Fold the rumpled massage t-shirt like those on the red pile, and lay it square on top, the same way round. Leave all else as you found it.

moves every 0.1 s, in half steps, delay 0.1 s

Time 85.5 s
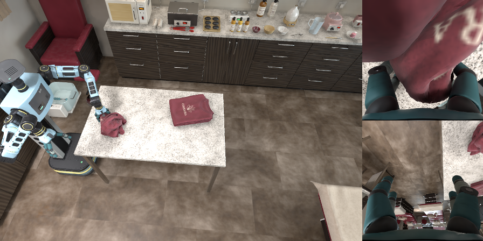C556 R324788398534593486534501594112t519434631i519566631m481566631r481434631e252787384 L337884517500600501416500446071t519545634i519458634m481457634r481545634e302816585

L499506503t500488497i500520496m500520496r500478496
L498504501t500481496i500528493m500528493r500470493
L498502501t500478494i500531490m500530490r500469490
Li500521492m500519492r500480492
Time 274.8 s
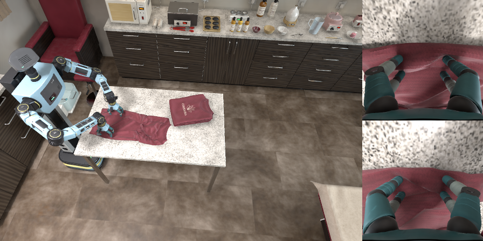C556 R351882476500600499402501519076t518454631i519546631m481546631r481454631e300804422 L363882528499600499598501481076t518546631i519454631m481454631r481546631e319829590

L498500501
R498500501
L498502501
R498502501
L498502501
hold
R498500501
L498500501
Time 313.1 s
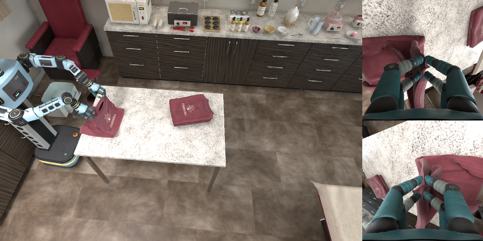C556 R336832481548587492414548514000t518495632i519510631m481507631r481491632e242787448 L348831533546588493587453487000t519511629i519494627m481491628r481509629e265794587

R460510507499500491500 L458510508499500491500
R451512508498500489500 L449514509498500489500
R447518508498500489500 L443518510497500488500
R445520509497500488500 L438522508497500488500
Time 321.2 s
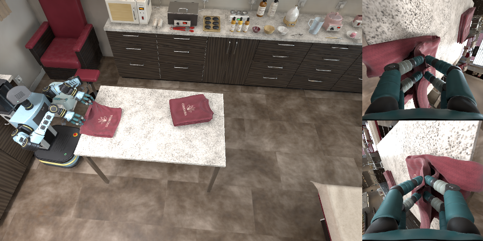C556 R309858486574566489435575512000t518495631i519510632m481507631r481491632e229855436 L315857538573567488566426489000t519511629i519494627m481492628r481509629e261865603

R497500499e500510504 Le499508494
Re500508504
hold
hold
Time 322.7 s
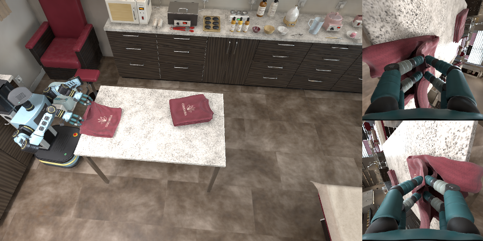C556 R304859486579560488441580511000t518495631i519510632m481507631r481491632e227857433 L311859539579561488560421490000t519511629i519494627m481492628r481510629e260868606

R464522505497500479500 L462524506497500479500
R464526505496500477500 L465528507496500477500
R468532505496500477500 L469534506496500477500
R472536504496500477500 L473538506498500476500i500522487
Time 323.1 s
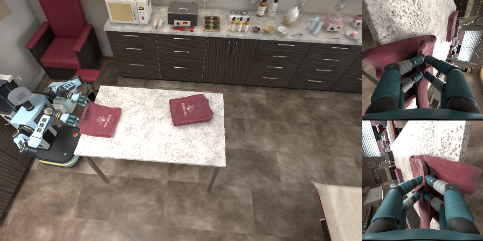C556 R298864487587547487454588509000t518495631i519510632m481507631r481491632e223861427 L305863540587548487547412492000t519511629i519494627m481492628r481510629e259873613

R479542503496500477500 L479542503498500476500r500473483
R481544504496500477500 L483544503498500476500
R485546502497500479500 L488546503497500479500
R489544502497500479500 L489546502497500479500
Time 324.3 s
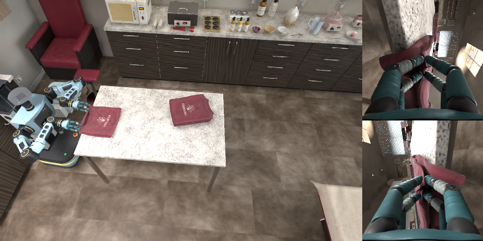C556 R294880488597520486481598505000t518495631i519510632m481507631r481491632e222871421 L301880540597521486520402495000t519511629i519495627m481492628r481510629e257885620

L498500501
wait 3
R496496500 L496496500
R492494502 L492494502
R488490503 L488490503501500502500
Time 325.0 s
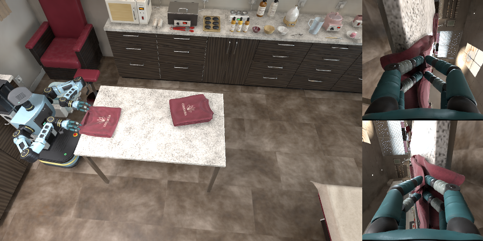C556 R294880488597520486481598505000t518495631i519510632m481507631r481491632e222871421 L301880540597521486520402495000t519511629i519495627m481492628r481510629e257885620

R486490504501500502500 L485488502
R483490503 L482488501e499482498
R483492503499500503500 L480488502501500502500e498480501
R482494501 L479492503499500503500e496476505
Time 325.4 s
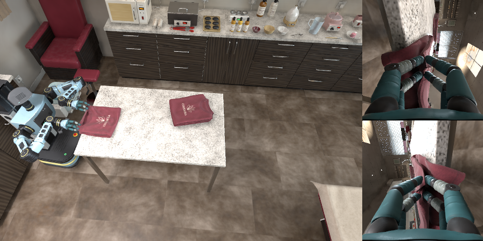C556 R292879488597521486480598505000t518495631i519510632m481507631r481491632e222870421 L299878541597522486521402495000t519511629i519495627m481492628r481510629e257883620

R480496502499500503500 L480496505e495480503
R480500502 L480500505499500503500e494480506
R479502503501500502500 L480502502e496482505
R481502504 L482502501501500502500e497482502
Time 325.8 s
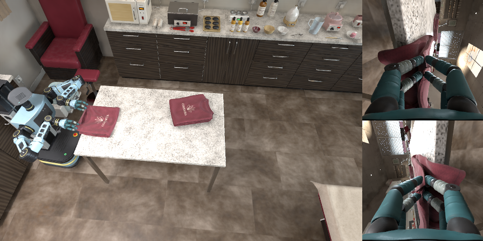C556 R289878489597522486479598505000t518495631i519510632m481507631r481491632e222870421 L296878541596523486523403495000t519511629i519495627m481492628r481510629e256879621

R485502502501500502500 L485502502e496482500
L489502502501500502500
hold
hold
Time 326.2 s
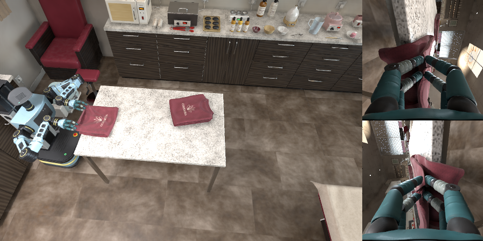C556 R287879489596523486478597505000t518495631i519510632m481507631r481491632e221870421 L294878542596524486523403495000t519511629i519495627m481492628r481510629e255877621

hold
hold
hold
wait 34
R507488500 L509488499
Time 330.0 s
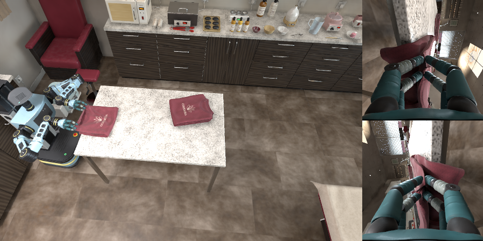C556 R287879489596523486478597505000t518495631i519510632m481507631r481491632e221870421 L293878542596524486524403495000t519511629i519495627m481492628r481510629e255877621

R518474499 L520474498
R530462496499500503500e499482505 L530462496501500502500
R536456495 L536454495
R543448494 L543448494499500503500
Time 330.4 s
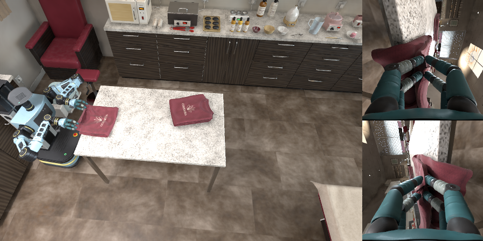C556 R290875489596524486477597505000t518495631i519510632m481507631r481491632e222868422 L297874541596525486524403494000t519511629i519495627m481492628r481510629e255876621

R545444494501500502500 L549444492499500503500
R552438493501500502500 L552440490
R553434492501500502500 L553436492501500502500
R556430493501500502500 L556432493
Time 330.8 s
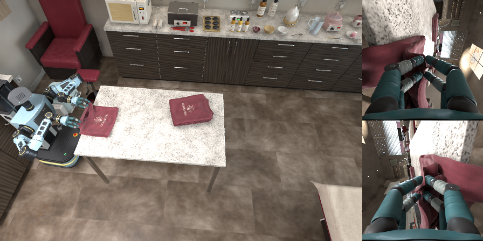C556 R300864488596526486475597506000t518495631i519510632m481507631r481491632e223864424 L307864539595527486527404494000t519511629i519495627m481492628r481510629e256872618

R558428492501500502500 L556426493501500502500
R558424492501500502500 L557424490
R556422493 L557422490499502503500
R555422491499500503500e511470535 L558420492
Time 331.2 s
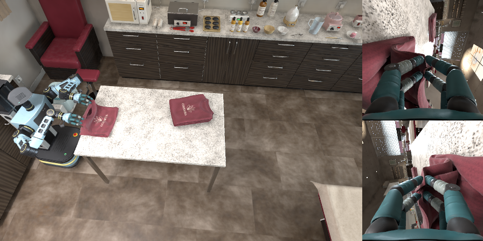C556 R309854486595528486473596506000t518495631i519510632m481507631r481491632e224862428 L315853538595529487528404494000t519511629i519495627m481492628r481510629e257868614

R555420491e511468540 L557420495499500503500
R553420492501500502500 L554420494
R551420496501498502500 L552420493500500500500
R549422497 L549422492500502500500
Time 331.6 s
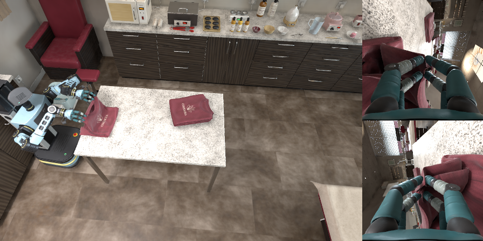C556 R318841485594530486470595506000t518495631i519510632m481507631r481491632e227857434 L325841537594532487531405494000t519511629i519495627m481492628r481510629e258863607

R548424495500500500500 L548422495501500502500
R547428493500500500500 L546426496
R544428493500500500500 L546432496500500500500
R543432494500500500500 L542436497500500500500
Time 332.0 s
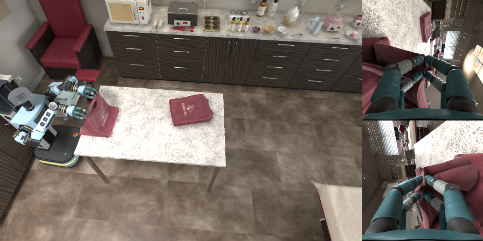C556 R327829484594532486469595507000t518495631i519510632m481507631r481491632e229852443 L334828536593533487533406493000t519511629i519495627m481492628r481510629e257857598

R538436494500500500500 L537440497
R534446494 L530444496500500500500
R528454496 L526452497
R517470497500502500500 L515468498
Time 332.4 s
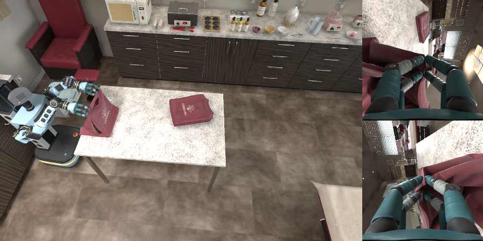C556 R334818483593533487467594507000t518495631i519510632m481507631r481491632e231846458 L341818535593535486534406493000t519511629i519495627m481492628r481510629e254850586

hold
hold
R498498501499500498500
hold
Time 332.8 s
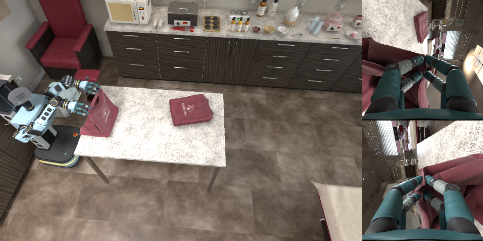C556 R336816483593534486467594507000t518495631i519510632m481507631r481491632e231845463 L342816535593534486534406493000t519511629i519495627m481492628r481510629e253848584

hold
R497500499
hold
hold
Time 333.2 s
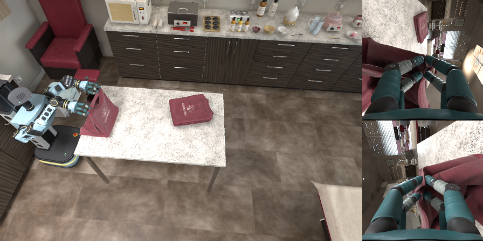C556 R336816483593533486467594507000t518495631i519510632m481507631r481491632e231845462 L342816535593534486534406493000t519511629i519495627m481492628r481510629e253849584

hold
B505500500
B515500500
B525501500
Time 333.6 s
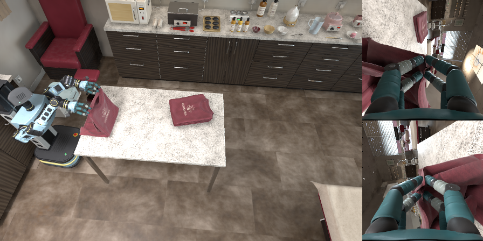C556 R336816483593533486468594507000t518495631i519510632m481507631r481491632e232845462 L343815535593534486533406493000t519511629i519495627m481492628r481510629e254849584

R506504499 B535501499
B543501499
B549502500
B552502500
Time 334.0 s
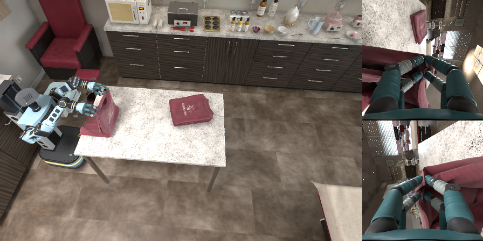C556 R356816480593533486467594507000t518495631i519510632m481507631r481491632e251845460 L362816532593534486534406493000t519511629i519495627m481492628r481510629e273849581

B554501499
B555501499
B553502499
B548502500
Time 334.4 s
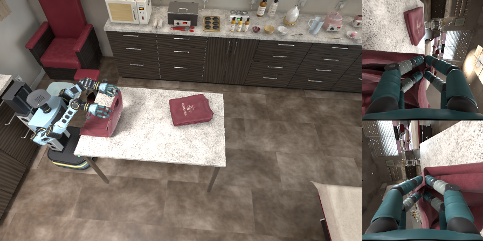C556 R379816476593533486467594507000t518495631i519510632m481507631r481491632e274845456 L386816528593534486534406493000t519511629i519495627m481492628r481510629e297849578

B541501500
B534501500
B525501499
B514500499
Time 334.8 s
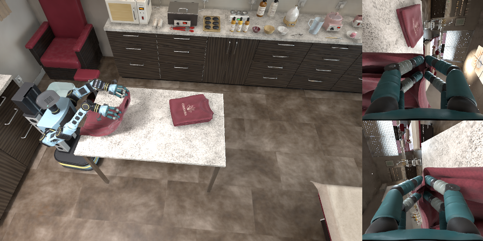C556 R394816474593533486467594507000t518495631i519510632m481507631r481491632e289845454 L401816526593534486534406493000t519511629i519495627m481492628r481510629e312848576

hold
hold
hold
hold
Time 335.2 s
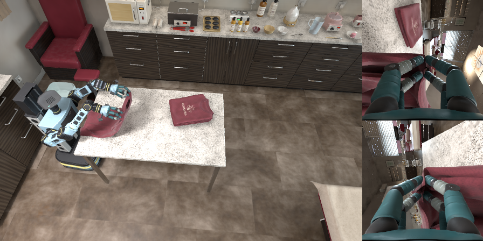C556 R394816473593533486468594507000t518495631i519510632m481507631r481491632e290845453 L401815526593534486533406493000t519511629i519495627m481492628r481510629e313848575

hold
hold
hold
hold
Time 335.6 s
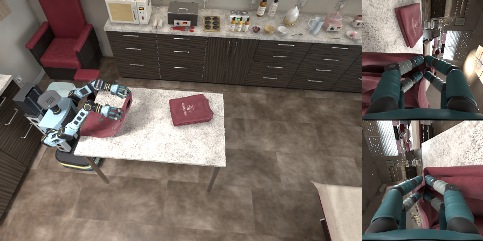C556 R395816473593533486467594507000t518495631i519510632m481507631r481491632e290845454 L402816526593534486533406493000t519511629i519495627m481492628r481510629e313849575

hold
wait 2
B499500500
B491500500
B479499500
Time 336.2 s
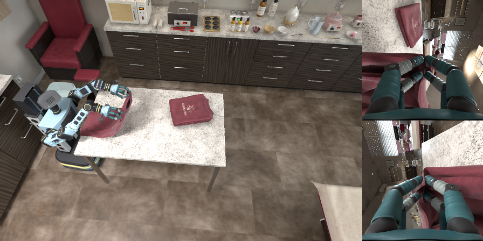C556 R394817474593534486467594507000t518495631i519510632m481507631r481491632e288845454 L401817526593534486534406493000t519511629i519495627m481492628r481510629e311849575

B466499500
B455498499
B446498499
B441498499
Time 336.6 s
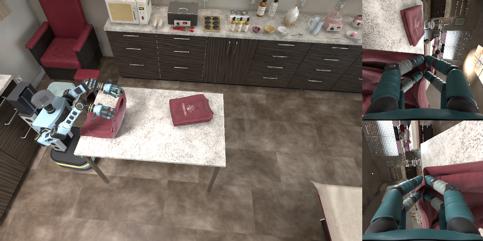C556 R378816476593533486468594507000t518495631i519510632m481507631r481491632e276845455 L385816528593534486533406493000t519511629i519495627m481492628r481510629e300848577

B438498499
B437498500
B439498500
B445498499
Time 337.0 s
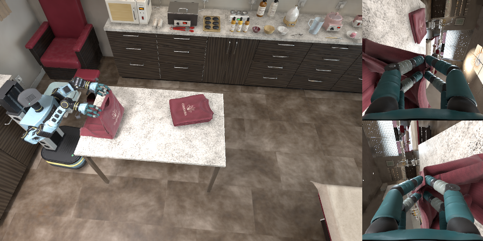C556 R348816479593533485468594507000t518495631i519510632m481507631r481491632e244845460 L355816532593534485533406493000t519511629i519495627m481492628r481510629e267849581

B453498499
B463498500
B476499500
B489500500
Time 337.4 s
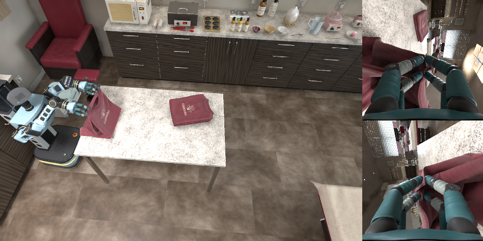C556 R331816481593533485468594507000t518495631i519510632m481507631r481491632e227845462 L339816533593534485533406493000t519511629i519495627m481492628r481510629e251849583

hold
hold
hold
hold
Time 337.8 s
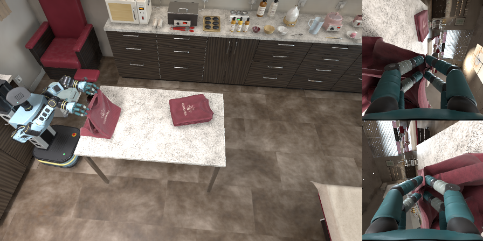C556 R332817481593533485467594507000t518495631i519510632m481507631r481491632e227845462 L339816533593534485534406493000t519511629i519495627m481492628r481510629e250849583

hold
hold
hold
hold
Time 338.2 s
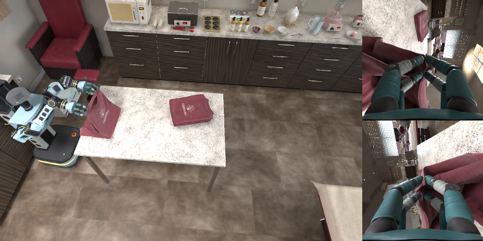C556 R332816481593533485468594507000t518495631i519510632m481507631r481491632e227845462 L339816534593534485533406493000t519511629i519495627m481492628r481510629e250849584

hold
hold
hold
hold
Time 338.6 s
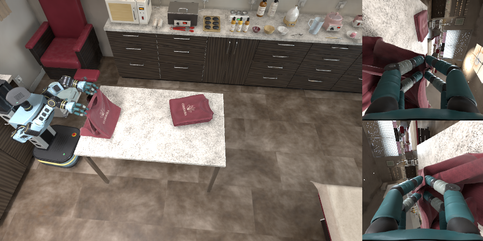C556 R332816481593533485468594507000t518495631i519510632m481507631r481491632e227845462 L339816534593534485533406493000t519511629i519495627m481492628r481510629e250849584

hold
R497500499
Re502498492 Le505498504
hold
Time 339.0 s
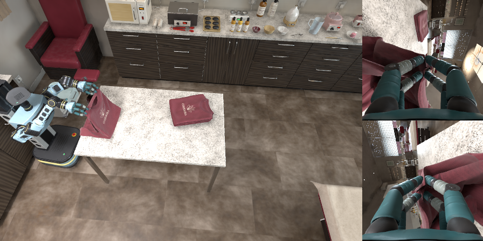C556 R332816481593533485468594507000t518495631i519510632m481507631r481491632e227845462 L339816534593534485533406493000t519511629i519495627m481492628r481510629e250848584

Re504494484 L498500501e510496513
Re505492481 Le511494515
Re505490476 Le512492516
Re505488476 Le512492516
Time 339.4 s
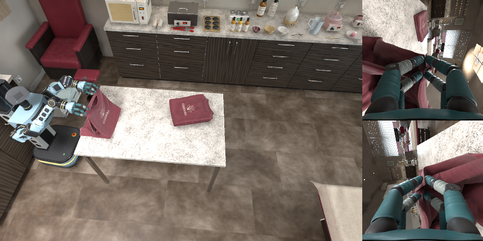C556 R332816481593533485468594507000t518495631i519510632m481507631r481491632e227844458 L339816534593534485533406493000t519511629i519495627m481492628r481510629e252847586

Re505488476 Le510490517
Re505486476 Le510488517
R497500499e504484475 Le511488519
Re504482475 Le511486519
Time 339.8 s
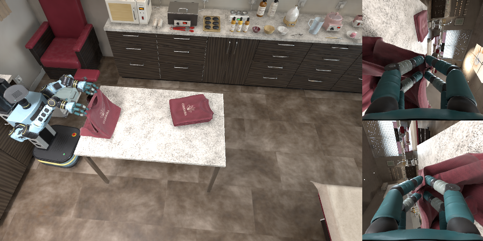C556 R332816481593533485468594507000t518495631i519510632m481507631r481491632e228841454 L339816534593534485533406493000t519511629i519495627m481492628r481510629e253845590

Re504480475 L497500499e512484521
Re504478475 Le512482521
Re504478475 Le510482522
Re504476475 Le510480522
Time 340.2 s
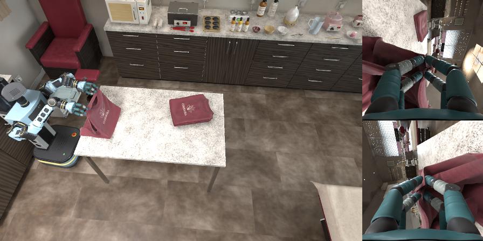C556 R332816481593533485468594507000t518495631i519510632m481507631r481491632e228837449 L339816533593534485533406493000t519511629i519495627m481492628r481510629e255842593

Re504474475 Le510478522
Re504474475 Le509478520
Re503472477 Le509476520
Re503472477 Le507476519
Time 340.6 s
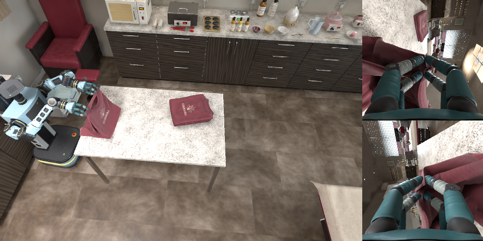C556 R332816481593533485468594507000t518495631i519510632m481507631r481491632e228834445 L339816533593534485533406493000t519511629i519495627m481492628r481510629e256840596

Re502470480 Le507474519
Re502470480 Le506474518
Re503470482 Le506474518
Re502470483 Le506474518
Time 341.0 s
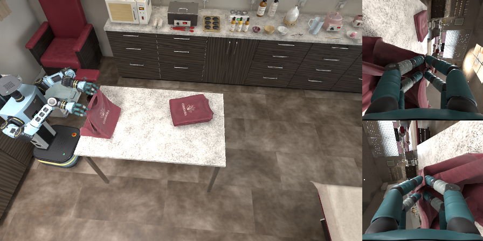C556 R332817481593533485468594507000t518495631i519510632m481507631r481491632e228829442 L339816533593534485533406493000t519511629i519495627m481492628r481510629e258835600

Re503470485 Le505472516
Re503470485 Le504472514
Re503470485 Le504472514
Re502468487 Le504472514
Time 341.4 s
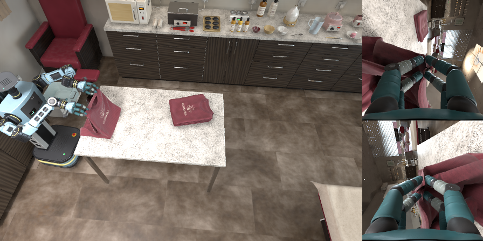C556 R332817481593533485468594507000t518495631i519510632m481507631r481491632e228824438 L339816533593534485533406493000t519511629i519495627m481492628r481510629e258831603

Re502468487 Le503472512
Re503468489 Le503472512
Re503468489 Le502470511
Re501468490 Le502468511
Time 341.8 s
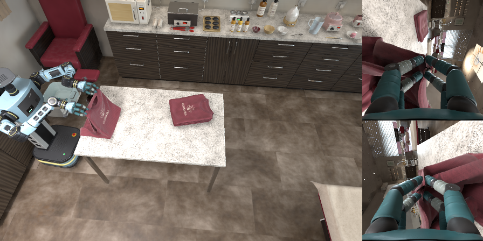C556 R332817481593533485468594507000t518495631i519510632m481507631r481491632e229817435 L339816533593534485533406493000t519511629i519495627m481492628r481510629e259824606

Re502470492 Le501470509
Re502472492 Le501472509
Re503470494 Le501472509
Re503468494 Le500470507
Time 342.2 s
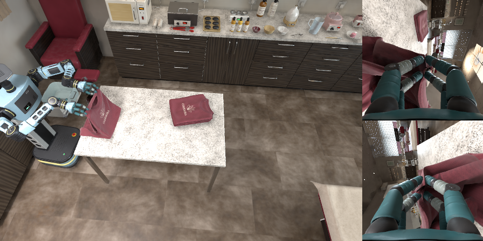C556 R332817481593533485468594507000t518495631i519510632m481507631r481491632e229812434 L339816533593534485533406493000t519511629i519495627m481492628r481510629e259819608

Re501466495 Le500468507
Re502470496 Le500470507
Re502472496 Le500472504
Re502472496 Le500472504
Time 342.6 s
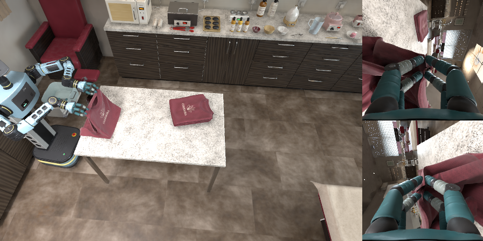C556 R332816481593533485468594507000t518495631i519510632m481507631r481491632e229806432 L339816533593534485533406493000t519511629i519495627m481492628r481510629e259814609

Re503470498 Le500470504
Re503468498 Le499470503
Re503468498 Le499468503
Re502472499 Le499472503
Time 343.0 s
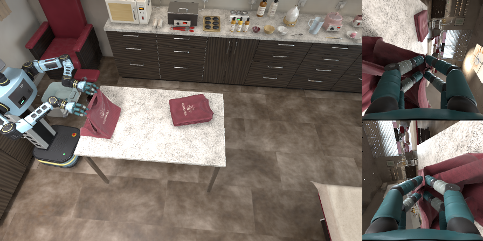C556 R332816481593533485468594507000t518495631i519510632m481507631r481491632e229803432 L339816533593534485533406493000t519511629i519495627m481492628r481510629e259810610

Re503476501 Le498476501
Re503480501 L497498502e500480500
Re503480501 Le500480500
R496498500e503484501 Le500482500
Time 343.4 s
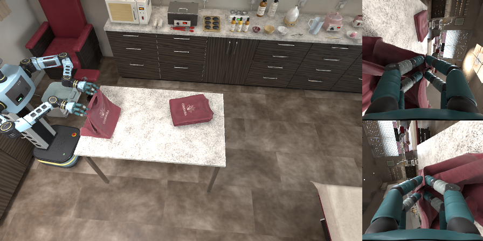C556 R332817481593533485468594507000t518495631i519510632m481507631r481491632e229797431 L339816534593534485533406493000t519511629i519495627m481492628r481510629e258805611

Re501484502 Le499484498
hold
Re502486503 L497498499e499488498
Le501488497
